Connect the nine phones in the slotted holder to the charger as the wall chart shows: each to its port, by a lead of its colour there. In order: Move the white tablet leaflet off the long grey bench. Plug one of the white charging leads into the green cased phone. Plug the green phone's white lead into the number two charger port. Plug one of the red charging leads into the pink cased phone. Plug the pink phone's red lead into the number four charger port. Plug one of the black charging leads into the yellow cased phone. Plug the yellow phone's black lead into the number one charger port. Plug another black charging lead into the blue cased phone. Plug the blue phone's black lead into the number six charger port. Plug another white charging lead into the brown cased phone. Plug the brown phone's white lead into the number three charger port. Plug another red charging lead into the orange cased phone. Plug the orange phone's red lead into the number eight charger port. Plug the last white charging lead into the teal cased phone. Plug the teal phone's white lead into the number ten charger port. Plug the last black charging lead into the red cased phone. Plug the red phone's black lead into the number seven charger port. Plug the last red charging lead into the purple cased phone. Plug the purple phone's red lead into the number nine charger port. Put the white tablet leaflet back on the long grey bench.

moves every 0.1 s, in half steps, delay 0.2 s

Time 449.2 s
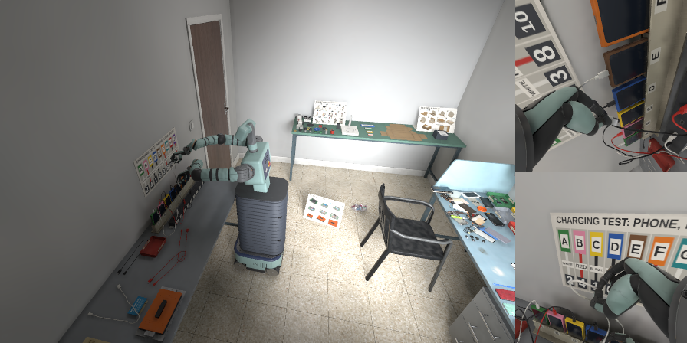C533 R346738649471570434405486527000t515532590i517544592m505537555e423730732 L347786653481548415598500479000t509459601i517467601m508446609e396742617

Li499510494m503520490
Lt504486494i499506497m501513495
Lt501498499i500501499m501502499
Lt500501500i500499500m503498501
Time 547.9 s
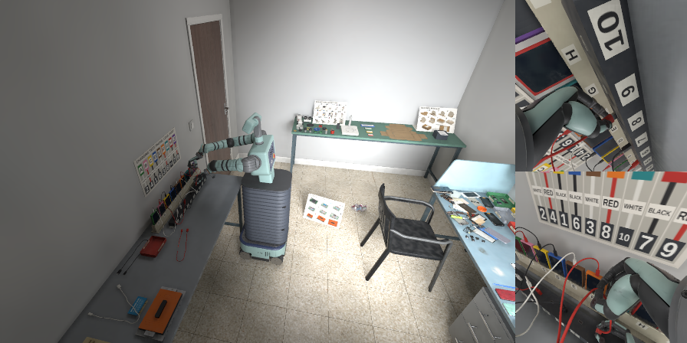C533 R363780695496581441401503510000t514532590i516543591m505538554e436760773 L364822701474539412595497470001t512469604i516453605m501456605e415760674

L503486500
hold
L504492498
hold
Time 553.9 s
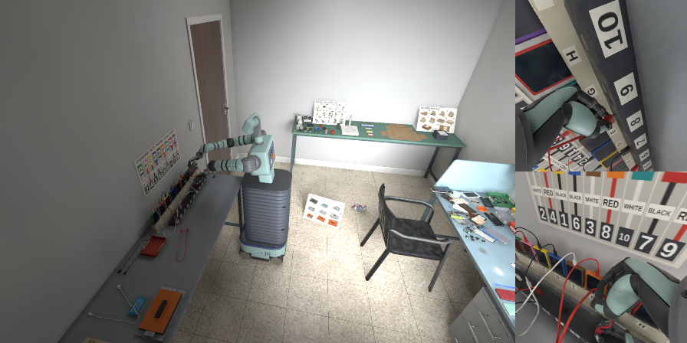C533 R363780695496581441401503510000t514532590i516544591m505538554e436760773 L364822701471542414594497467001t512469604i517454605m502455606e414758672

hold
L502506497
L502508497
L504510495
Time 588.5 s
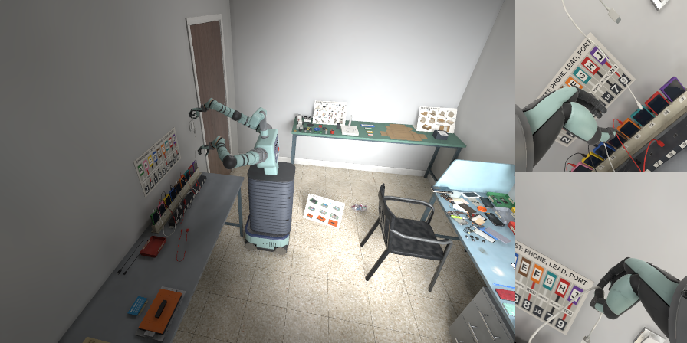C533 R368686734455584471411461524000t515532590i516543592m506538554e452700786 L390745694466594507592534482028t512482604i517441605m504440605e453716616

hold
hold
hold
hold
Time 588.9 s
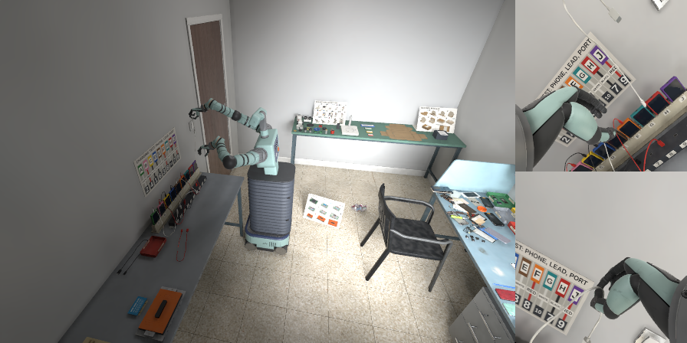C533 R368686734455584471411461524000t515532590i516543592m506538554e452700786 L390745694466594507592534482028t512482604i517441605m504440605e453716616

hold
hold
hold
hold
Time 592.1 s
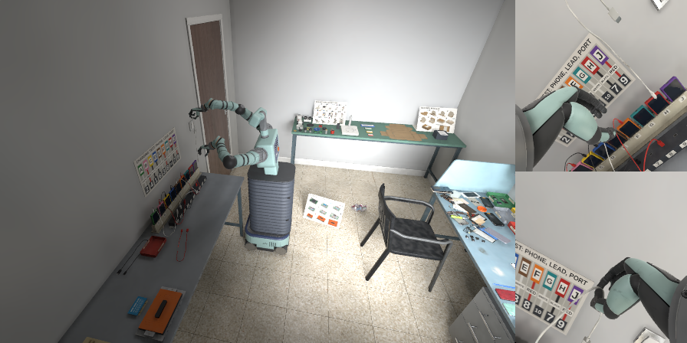C533 R368686734455585471411461524000t515532590i516543592m506538554e462686787 L390745694467594507592534482028t512482604i517441605m504440605e453716616

R506504502 L503520535480496497500
R503512505e502498504 L500536558468494495500
R501516506 L499544578459494493500
R503514505 L500540587452492493500
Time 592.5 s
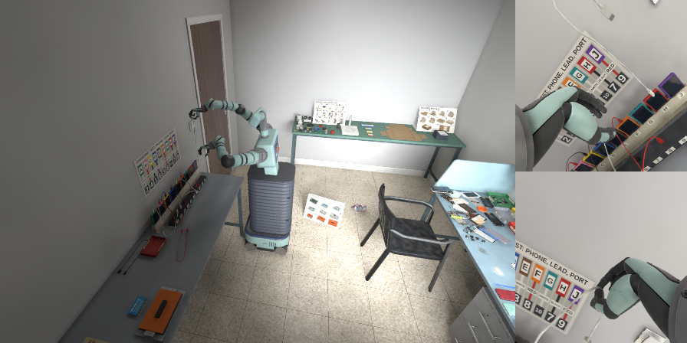C533 R368687734455585471411461524000t515532590i516543592m506538554e462686788 L390749698468595497593531481028t512482604i517441605m504440605e443716626

R505514504 L502532588448492492500
R506510502 L504522588448492492500
R507508501 L504514585448490492500
R506508499 L499514578448490492500
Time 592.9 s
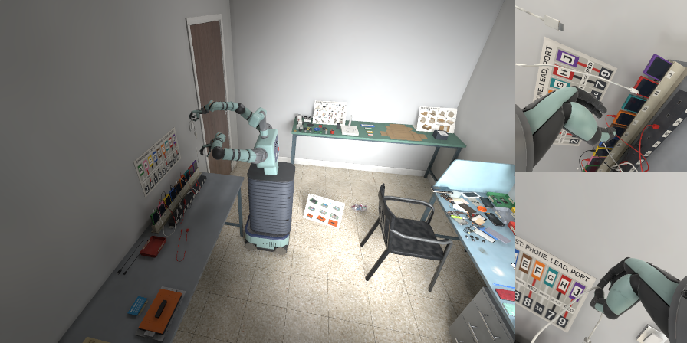C533 R368691734455585471411461524000t515532590i516543592m506538554e462686790 L390757713475590466596518478028t512482604i517441605m504440605e429713649

R504508501 L491514569449492493500
R502506501 L475518557450494496500
R503504500 L458524543450498501500
L441528522452500505500
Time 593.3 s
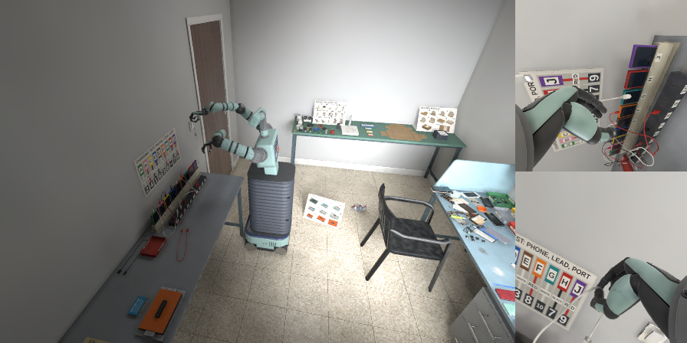C533 R368694734455584471411461524000t515532590i516543592m506538554e462686791 L388761731484567428598502481028t512482604i517441605m504440605e427711690

L433528503455502508500
L445522495467502507500
L465514493478502505500
L483506492489502504500
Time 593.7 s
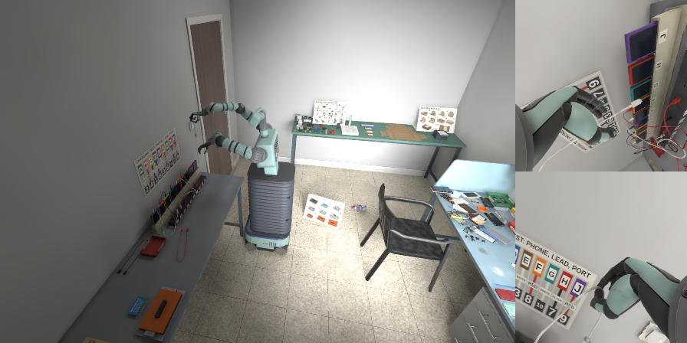C533 R368694735455585471411461524000t515532590i516543592m506538554e462686791 L375766735484538409598499482028t512482604i517441605m504440605e428725705

L497500495
hold
hold
hold
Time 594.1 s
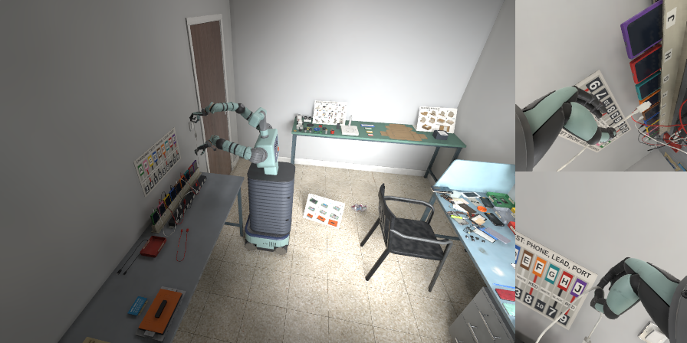C533 R368694734455584471411461524000t515532590i516543592m506538554e462686791 L371767734483531406598500482028t512482604i517441605m504440605e428728706

hold
R501498498
L502498497
hold
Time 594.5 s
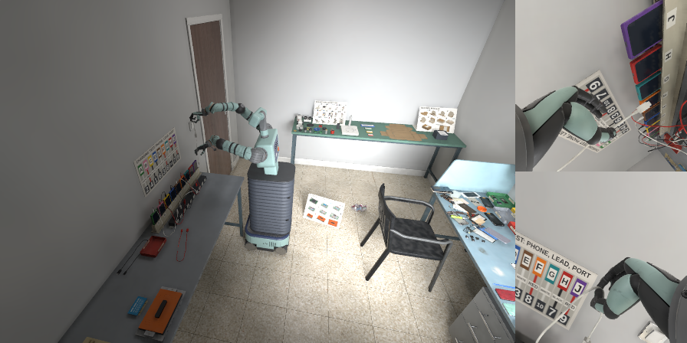C533 R368694734455585471411461524000t515532590i516543592m506538554e462686791 L371767734482531406598500482028t512482604i517441605m504440605e428728706

hold
hold
R506500499500506500500
R506502499500512500500
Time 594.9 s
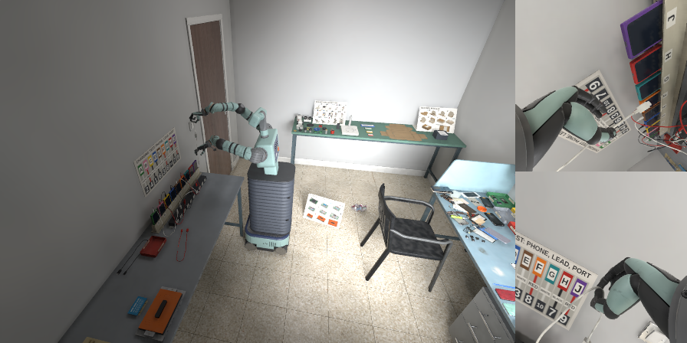C533 R368694734455585471411461524000t515532590i516543592m506538554e462686791 L371767734482531406598500482028t512482604i517441605m504440605e428728706

R508504499500520500500
R511508499500526500500
R511508499502528501500
R508506499502526501500
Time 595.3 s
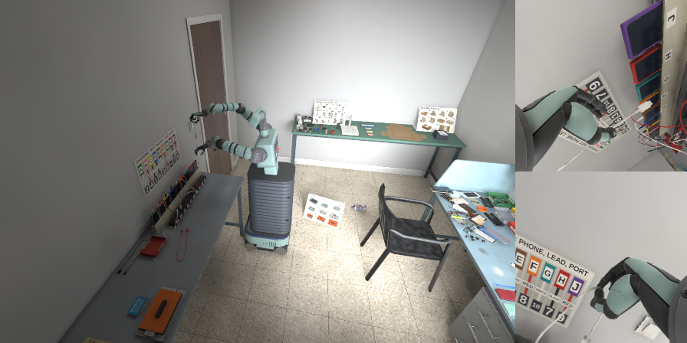C533 R369695735453584475414461532000t515532590i516543592m506538554e463685788 L371767734482531406598500482028t512482604i517441605m504440605e428728706

R508506499500522500500
R507504501500516500500
R504500501
hold
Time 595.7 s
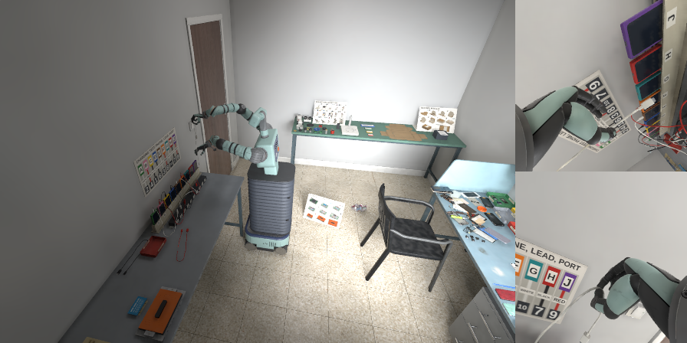C533 R370698735448584485422461549000t514532590i516543592m506538554e464684781 L371767734482531406598500482028t512482604i517441605m504440605e428728706

hold
hold
hold
hold
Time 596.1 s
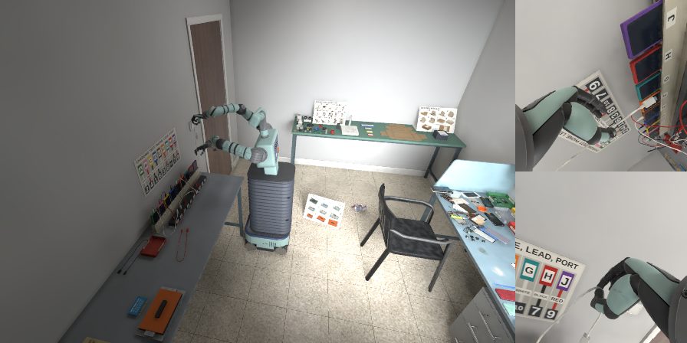C533 R370698735448584486423461550000t514532590i516543592m506538554e464684781 L371767734482531406598500482028t512482604i517441605m504440605e428728706

hold
L508490509
L512488517
L513508516
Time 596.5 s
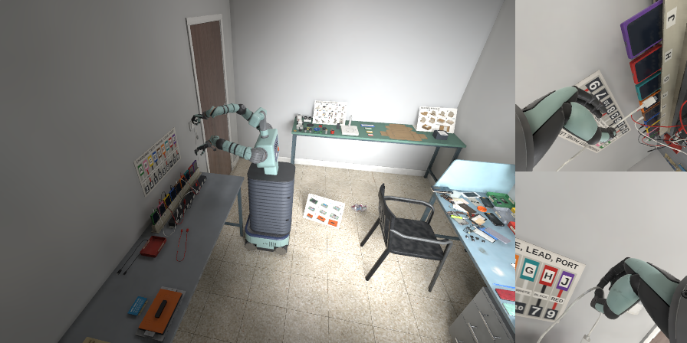C533 R370698735448584486423461550000t514532590i516543592m506538554e464684781 L371767734483531406598500482028t512482604i517441605m504440605e428728706

L511530509
L506532502
L503526500
L503514500
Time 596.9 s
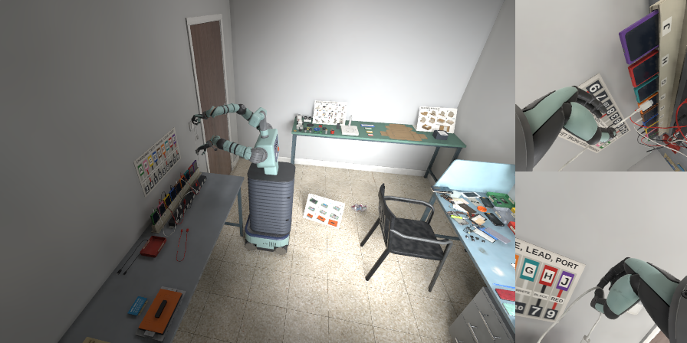C533 R370698735448584486423461550000t514532590i516543592m506538554e464684781 L373771737483531406598500482028t512482604i517441605m504440605e429731709

L504502498
hold
hold
hold
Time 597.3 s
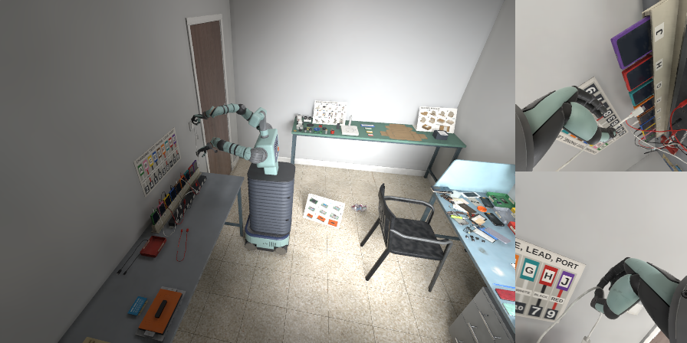C533 R370698735448584486423461550000t514532590i516543592m506538554e464684781 L373774737482531406598500482028t512482604i517441605m504440605e429733709

hold
L498516493500484500500
L493536487500468500500
L493540487500466500500
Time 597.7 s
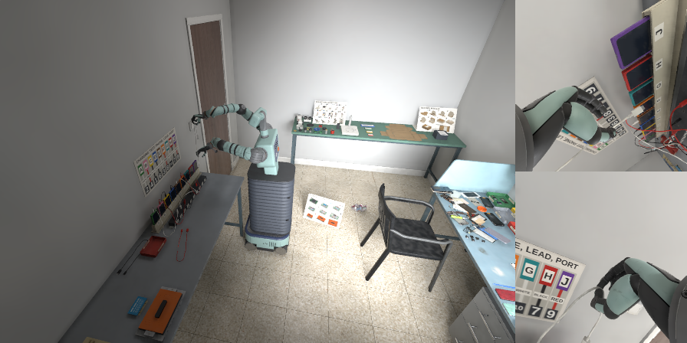C533 R370698735448584486423461550000t514532590i516543592m506538554e464684781 L372774737484531406599500483028t512482604i517441605m504440605e430735712

L496534486500472500500
L501518486499484502500e566570565
L506502492e541538535
hold
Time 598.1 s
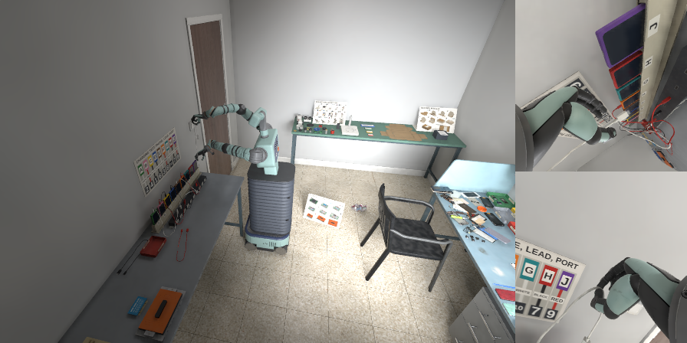C533 R370698735448584486423461550000t514532590i516543592m506538554e464684781 L371783734507531405600499507028t512482604i517441605m504440605e442752726

hold
hold
hold
hold
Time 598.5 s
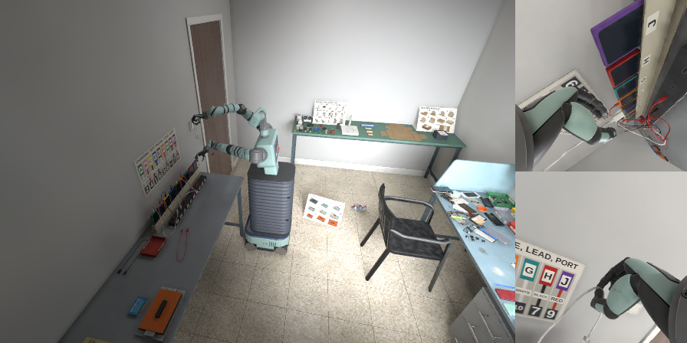C533 R370698735448584486423461550000t514532590i516543592m506538554e464684781 L371783734507530405600500508028t512482604i517441605m504440605e444753727

hold
hold
L508498499e492496494
L513500506503500500500e483488486
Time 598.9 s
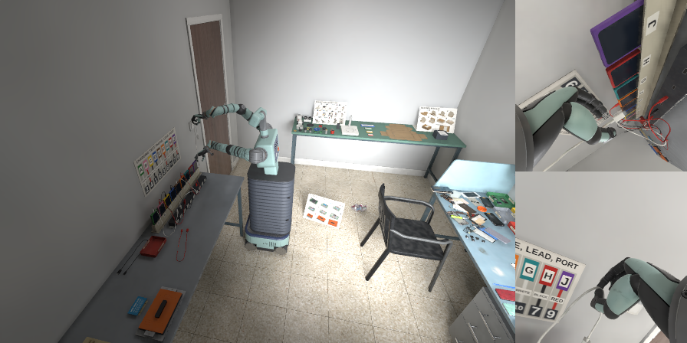C533 R370698735448584486423461550000t514532590i516543592m506538554e464684781 L371783734507530405600500508028t512482604i517441605m504440605e444753727

L521500512501502498500e477478477
L527496514501506498500e470472471
L533490513500508500500
L533484511500510500500
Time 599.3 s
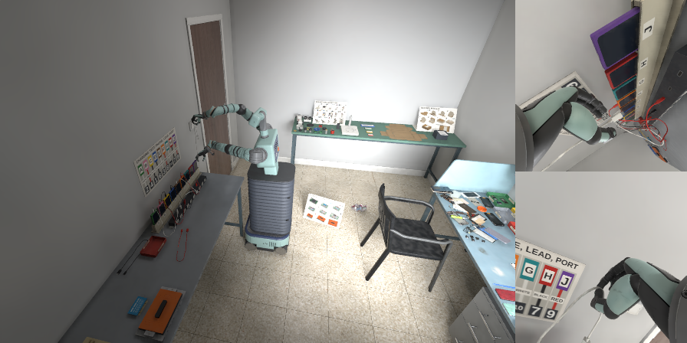C533 R370698735448584486423461550000t514532590i516543592m506538554e464684781 L374784737506531405600499506028t512482604i517441605m504440605e439749723

L528482507500510500500
L520486503500506500500
hold
hold
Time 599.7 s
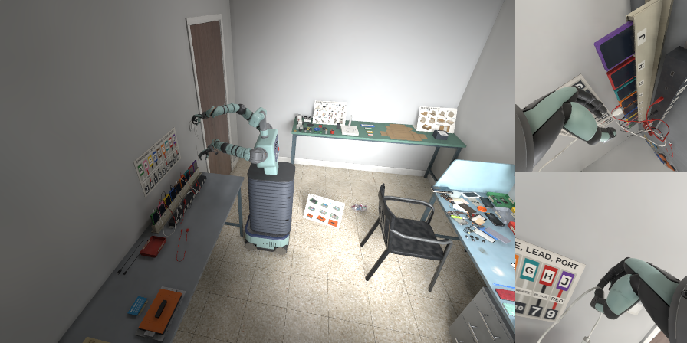C533 R370698735448584486423461550000t514532590i516543592m506538554e464684781 L379782739498531405600500498028t512482604i517441605m504440605e434742717

hold
L505496497
R506498499
R515502504496508499500 L509498502
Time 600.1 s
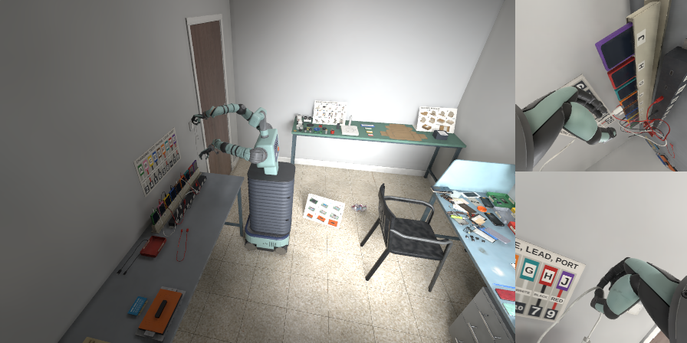C533 R370698735448584486423461550000t514532590i516543592m506538554e464684781 L379781740498531405600499498028t512482604i517441605m504440605e434742717

R525506510491516498500 L513500506500502500500
R532510515487522497500 L518500509499504502500
R536512516485524496500 L520500511500504503500
R539512515485526496500e518484499 L520502511
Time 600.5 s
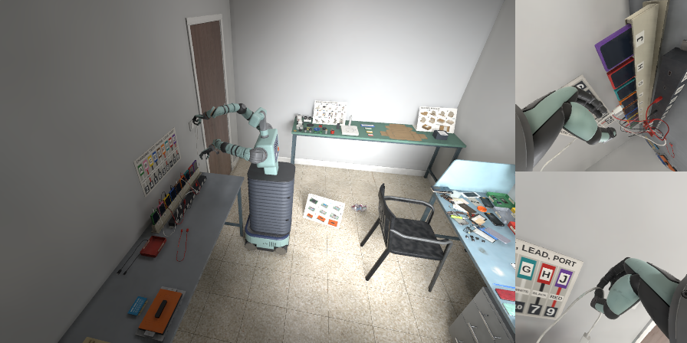C533 R373700737447584486427464558000t514532590i516543592m506538554e466681782 L380782741497531405600500497028t512482604i517441605m504440605e434742718

R539512515485526496500e521482496 L520502511500502500500e507496511
R538514517485526496500 L520502511500504500500
R538512517485526496500 L520500511
R539512515485526496500 L520502511501502498500
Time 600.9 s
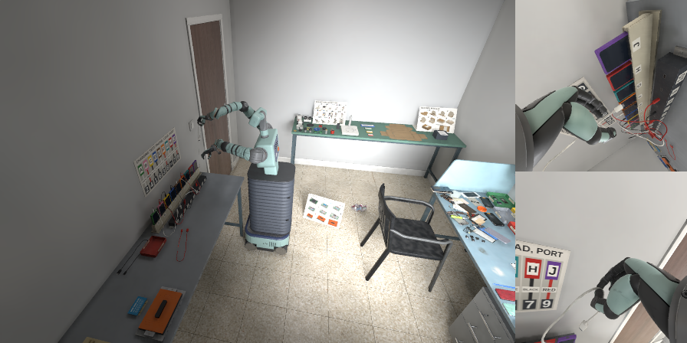C533 R381703740447583486439473575000t514532590i516543592m506538554e471677783 L384783743494530405600501494028t512482604i517441605m504440605e435741720

R539514515487526494500 L518502509500504500500
R534512515487524494500 L518500509
R530508511488520496500 L515498510500502500500
R519504508494512498500 L511498506
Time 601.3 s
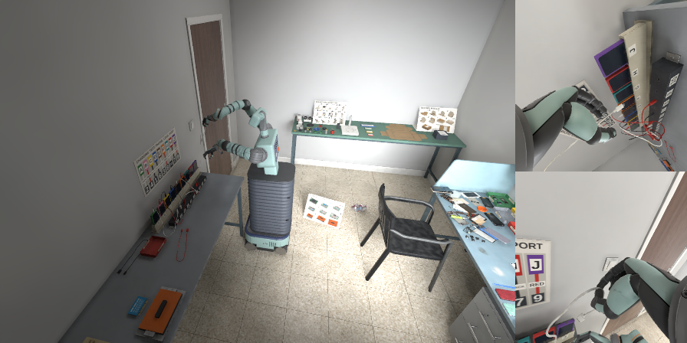C533 R389707744446583487455484588000t514532590i516543592m506538554e476674783 L387784746492530405600500492028t512482604i517441605m504440605e437740722

L506498499
hold
R502498497
R502498497
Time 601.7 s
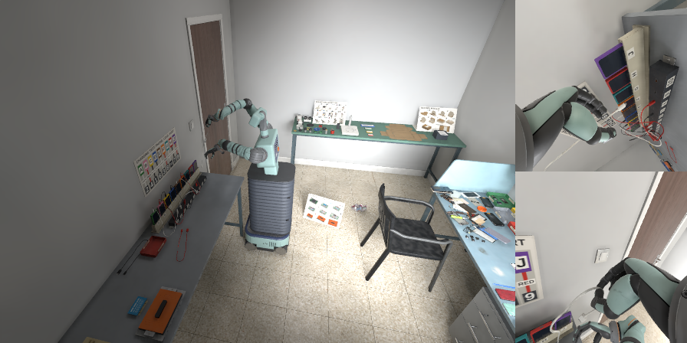C533 R392708746446583488462489592000t514532590i516543592m506538554e477673783 L389784747491530405600500491028t512482604i517441605m504440605e437740722

hold
hold
hold
hold
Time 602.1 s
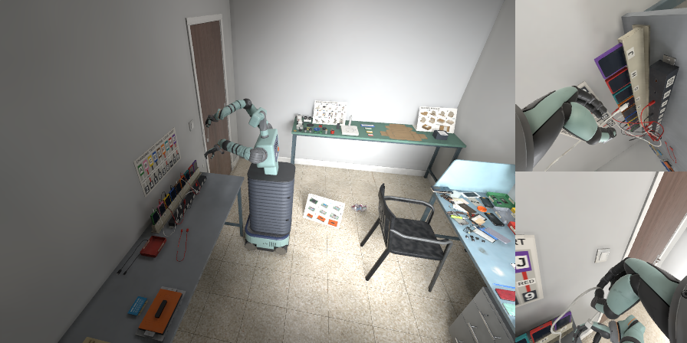C533 R392708745446583488461489592000t514532590i516543592m506538554e477673782 L389784747491530405600500491028t512482604i517441605m504440605e437740722

L504496498
hold
hold
hold
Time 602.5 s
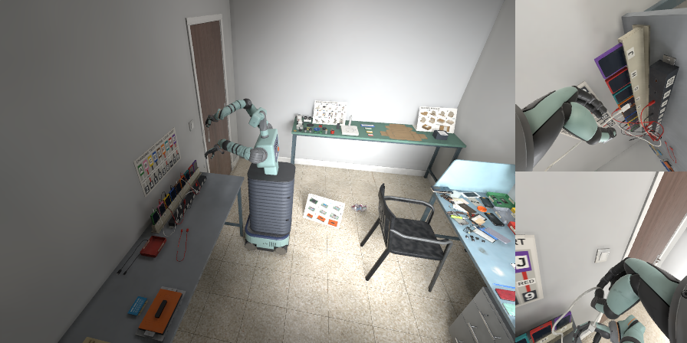C533 R392708745446583488461489592000t514532590i516543592m506538554e477673782 L389784747491530405600500491028t512482604i517441605m504440605e437740722

hold
hold
hold
hold
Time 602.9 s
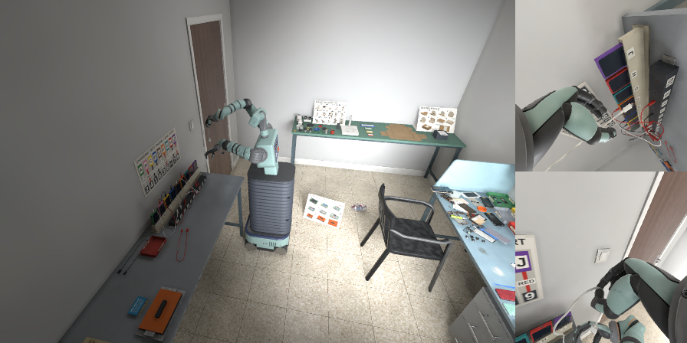C533 R392708745446583488461489592000t514532590i516543592m506538554e477673782 L389784747491530405600500491028t512482604i517441605m504440605e437740722

hold
hold
hold
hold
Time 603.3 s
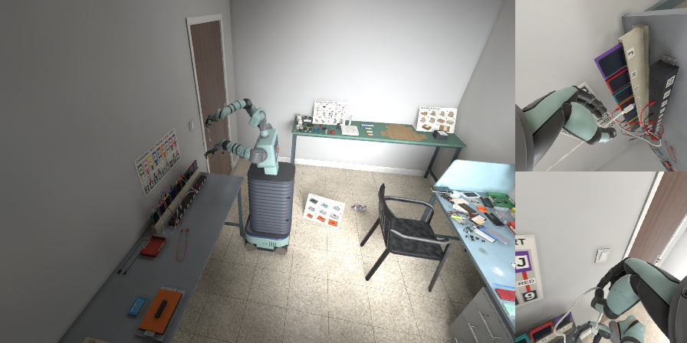C533 R392708745446583488461489592000t514532590i516543592m506538554e477673782 L389784747491530405600500491028t512482604i517441605m504440605e437740722

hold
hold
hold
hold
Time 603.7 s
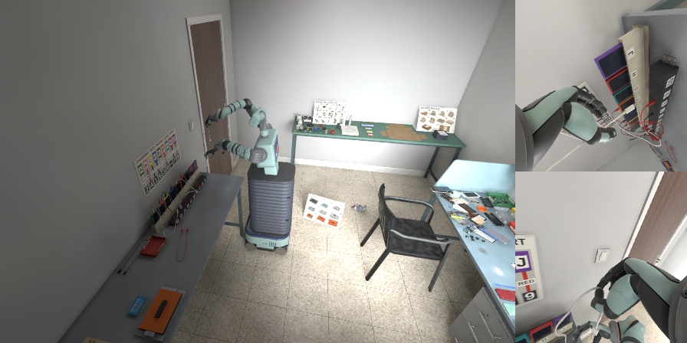C533 R392708745446583488461489592000t514532590i516543592m506538554e477673782 L389784747491530405600500491028t512482604i517441605m504440605e437740722

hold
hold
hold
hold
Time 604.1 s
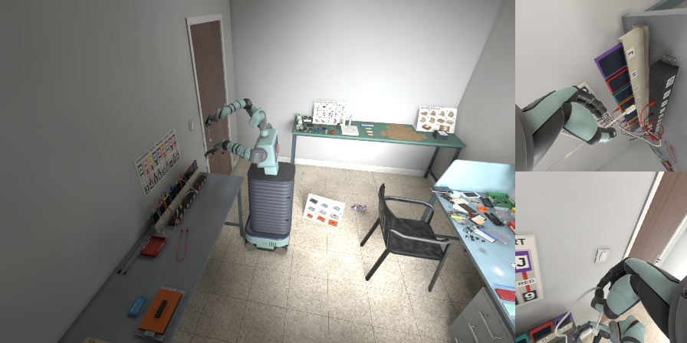C533 R392708745446583488461489592000t514532590i516543592m506538554e477673782 L389784747491530405600500491028t512482604i517441605m504440605e437740722

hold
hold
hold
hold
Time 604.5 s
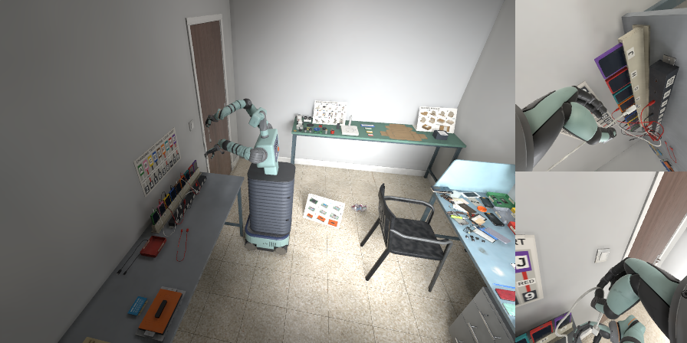C533 R392708745446583488461489592000t514532590i516543592m506538554e477673782 L389784747491530405600500491028t512482604i517441605m504440605e437740722

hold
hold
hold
L502512491502506501500
L500530484502510501500
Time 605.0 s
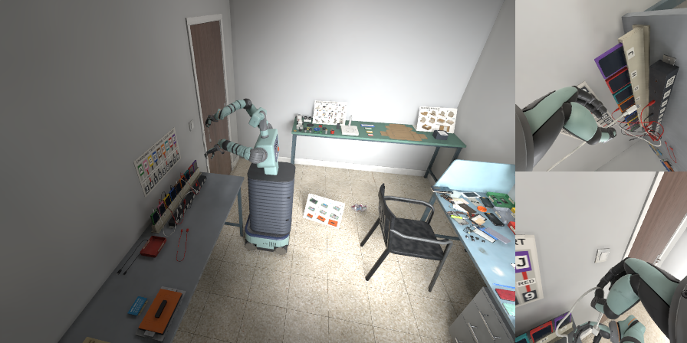C533 R392708745446583488461489592000t514532590i516543592m506538554e477673782 L389784747491530405600500491028t512482604i517441605m504440605e437740722

L499540479500512500500e486514479
L497542475500512500500
L496532473
L496522473
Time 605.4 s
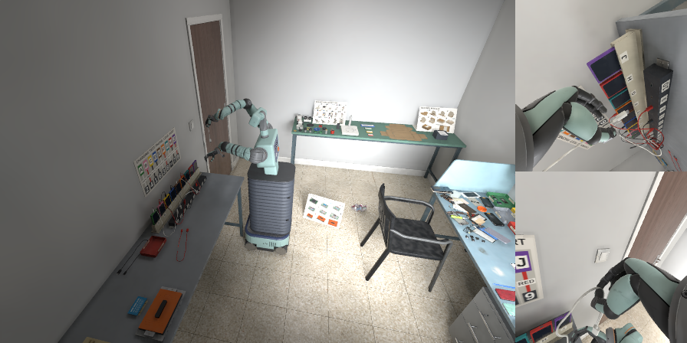C533 R392708745446583488461489592000t514532590i516543592m506538554e477673782 L388793743483531406598501482028t512482604i517441605m504440605e434742717

L498510483
L502500494500500500500
hold
L503496500
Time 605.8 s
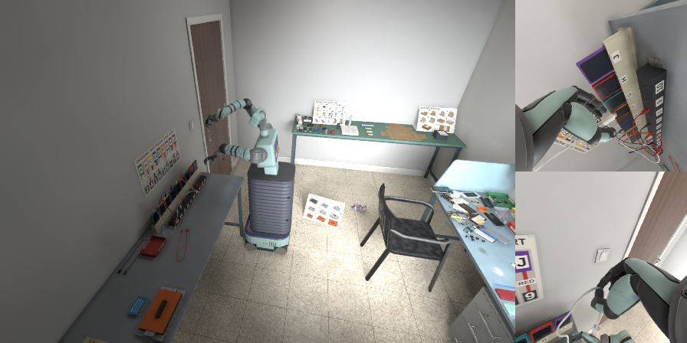C533 R392708745446583488461489592000t514532590i516543592m506538554e477673782 L386797740482531406598501482028t512482604i517441605m504440605e432744715

hold
Lt501497500i501502500m500502500
L501498496i500501500m500501500
L498498493t501492498i500504499m500502499
L497498495t500500501i500500501m499500500
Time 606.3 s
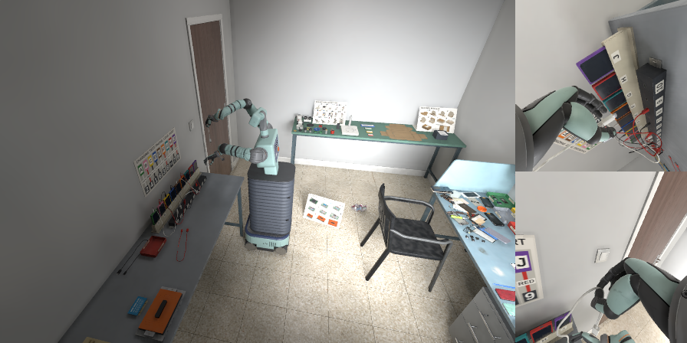C533 R392708745446583488461489592000t514532590i516543592m506538554e477673782 L386797740482531406598501482025t513480604i518442605m504442605e432744715

L498500496t500495499i500503499m500502499
L501498496t500502501i500500501m500501501
Lt500497499i500503499m500501500
Lt501491498i500506499m500502500
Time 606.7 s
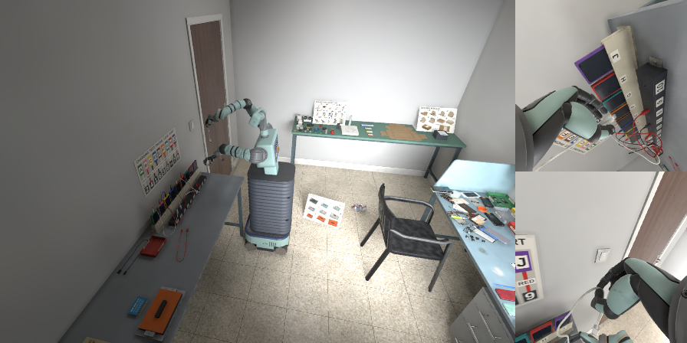C533 R392708745446583488461489592000t514532590i516543592m506538554e477673782 L385797739483531406598501482020t513476604i518444605m503443605e432744714

Lt500499500i500501500m500501500
Lt500496500i500502500m500502500
Lt499501502i500501501m500504501
Lt499499501i500503500
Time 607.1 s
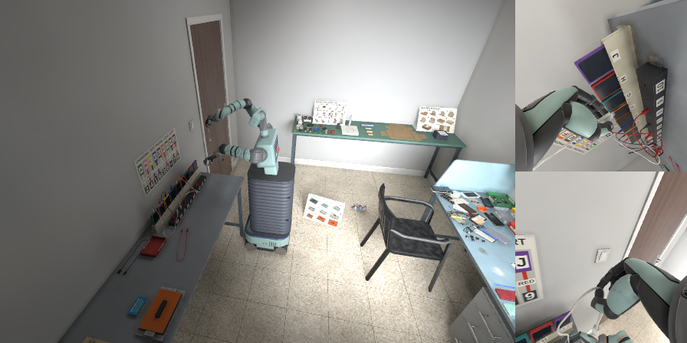C533 R392708745446583488461489592000t514532590i516543592m506538554e477673782 L385797739482531406598501482014t513472603i518447605m503444605e431744714

Lt500498500i500503500m500505500
Lt500495500i500504500m500506499
Li500504500m500506499
Lt500496500i500504500m500505500
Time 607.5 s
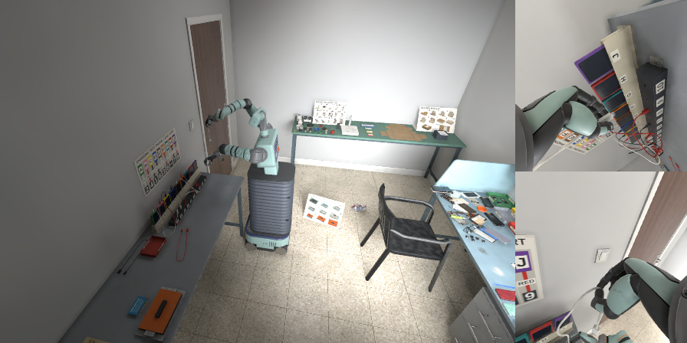C533 R392708745446583488461489592000t514532590i516543592m506538554e477673782 L385797739482531406598501482007t513470604i518450605m503450605e431744714

Lt500495500i500505500m500504500
Lt500501500i500499500m500505500
Lt501494497i500504498m500501499
Lt502486494i499509496m500502498
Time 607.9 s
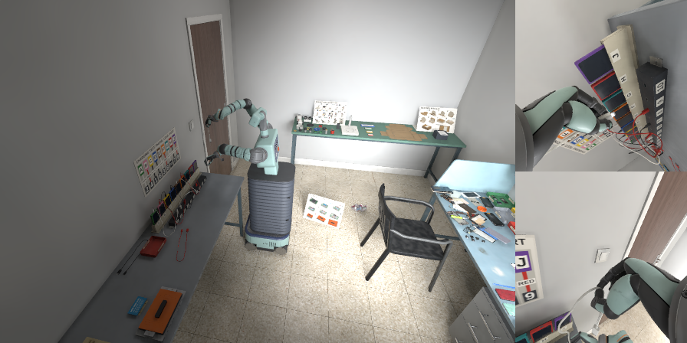C533 R392708745446583488461489592000t514532590i516543592m506538554e477673782 L385797739482531406598501482001t513468605i518453606m503456605e431744714

Lt502481492i499512495m501503497
hold
hold
Lt500511502i500494501m499492502
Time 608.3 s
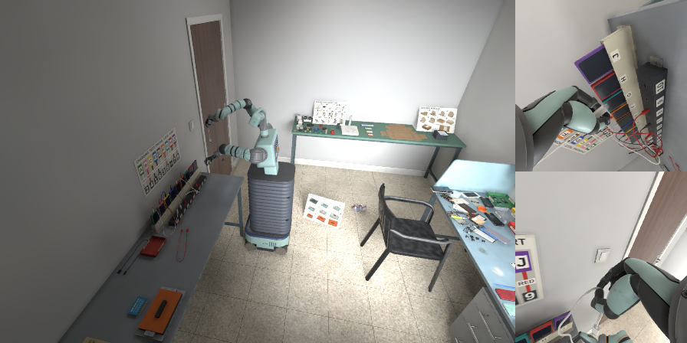C533 R392708745446583488461489592000t514532590i516543592m506538554e477673782 L385797739482531406598501482000t513461602i517455604m504457603e431744714

Lt500517502i500489501m499488501
Lt500519502i500486501m499485502
Lm500489501
hold
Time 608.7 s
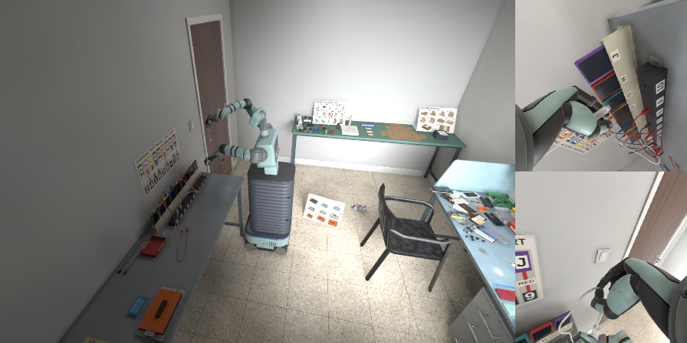C533 R392708745446583488461489592000t514532590i516543592m506538554e477673782 L385797739482531406598501482016t513475604i517445605m503446605e431744714

hold
hold
hold
hold
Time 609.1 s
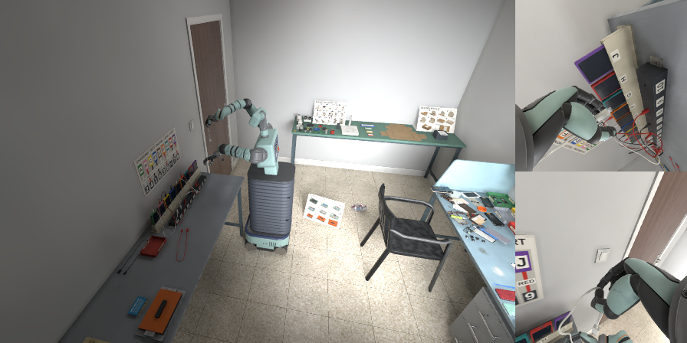C533 R392708745446583488461489592000t514532590i516543592m506538554e477673782 L385797739482531406598501482028t513481604i517440606m503440606e431744714

hold
L503496502
L506492515
L509486525
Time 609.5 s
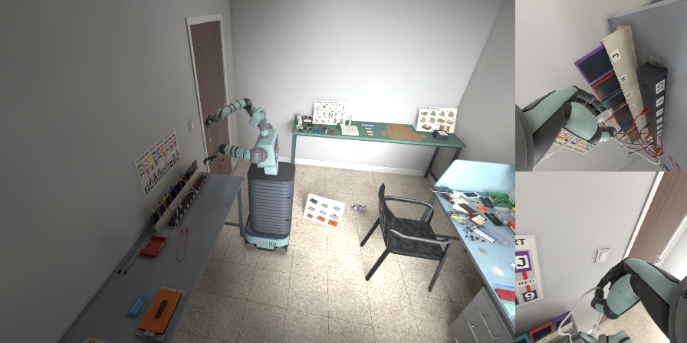C533 R392708745446583488461489592000t514532590i516543592m506538554e477673782 L385797739482531406598501482028t513481604i517440606m503440606e431744714

L512480527
L511470524
L506454515
L505446507
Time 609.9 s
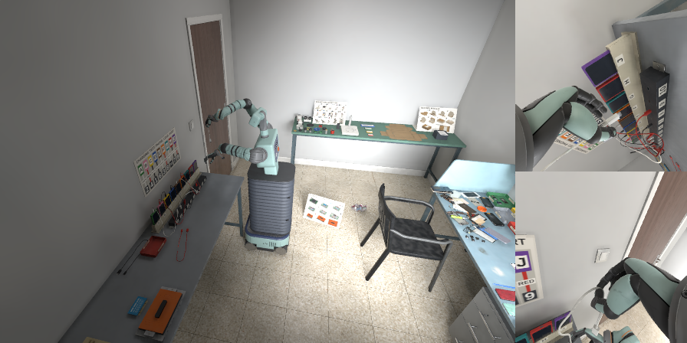C533 R392708745446583488461489592000t514532590i516543592m506538554e477673782 L387793745483531406598501482028t513481604i517440606m503440606e434743718

L504452501
L502464497
L502480497
hold
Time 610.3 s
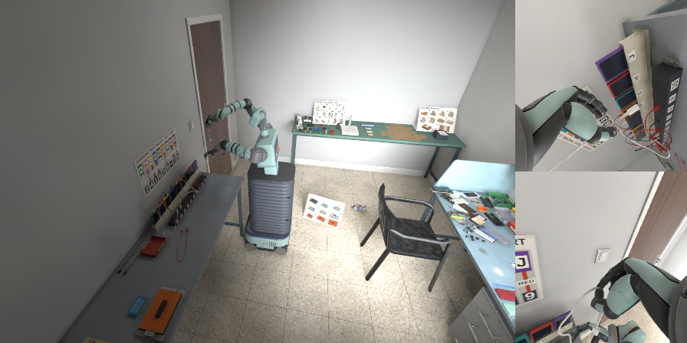C533 R392708745446583488461489592000t514532590i516543592m506538554e477673782 L387784746482531407598501482028t513481604i517440606m503440606e434736718

hold
hold
hold
R503496500500494500500
R499496502500488500500
